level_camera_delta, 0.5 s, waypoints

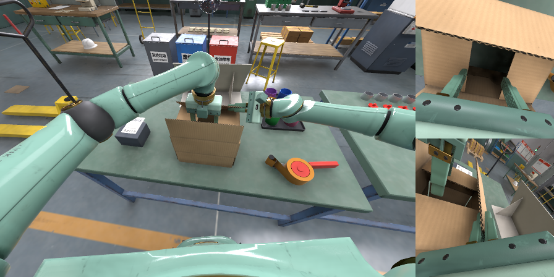R 96 364 443, -83 34 44, 9 -69 72, 3. L -11 382 369, 0 100 4, 99 0 -14, 70. Base. Head -3 52. Camera 1358, 0 79 62, 100 0 0

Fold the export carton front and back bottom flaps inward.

R498519488543500495497 L491405469534500495499 B500500500 E499500
